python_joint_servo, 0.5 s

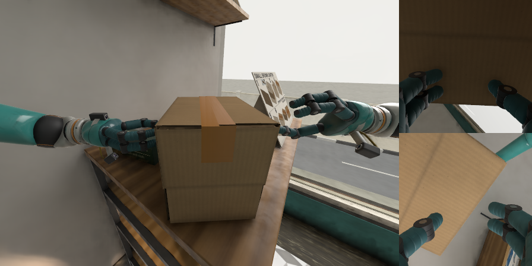R joints 48 44 -31 63 145 -84 -129, 497 -136 173, -15 99 0, -57 -9 82, 56, tips 0 -37 146, 12 36 147, -12 35 147. L joints 57 68 -78 87 16 56 -40, 470 153 143, 15 -99 0, 99 15 0, 55, tips 0 37 146, 12 -36 147, -12 -35 147. Torso joints 477. Base. Head 8 24. Camera 200 13 265, 91 13 -41, 14 -99 0
right.servo_j([0.844, 0.764, -0.540, 1.102, 2.539, -1.468, -2.252])
right.gripper.move(0.056)
right.move_thumb(0.000, -0.037, 0.146)
right.move_index(0.012, 0.036, 0.147)
right.move_middle(-0.012, 0.035, 0.147)
left.servo_j([0.999, 1.192, -1.357, 1.510, 0.273, 0.973, -0.707])
left.gripper.move(0.055)
left.move_thumb(0.000, 0.037, 0.146)
left.move_index(0.012, -0.036, 0.147)
left.move_middle(-0.012, -0.035, 0.147)
torso.move(0.477)
base.move(0.000, 0.000, 0.000)
head.move(0.139, 0.418)

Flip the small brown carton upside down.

right.servo_j([0.881, 0.565, -0.506, 0.904, 2.388, -1.494, -2.575])
right.move_middle(-0.012, 0.036, 0.147)
left.servo_j([0.991, 1.124, -1.362, 1.433, 0.261, 0.987, -0.715])
left.gripper.move(0.056)
left.move_middle(-0.012, -0.036, 0.147)
torso.move(0.478)
